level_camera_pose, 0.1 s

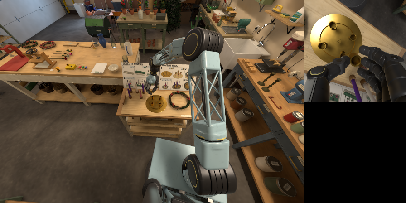R -11 771 648, -12 95 -28, -90 -22 -38, 23, tips 0 -23 176, 30 17 177, 0 24 178, -30 17 177. Camera 965, 0 83 56, 100 0 0
R497693412488595472410478462023t500500500i500500500m500500500r500500500

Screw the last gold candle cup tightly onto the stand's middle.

R505696409501596471429480432008t500506498i500501500m500493498r500501500
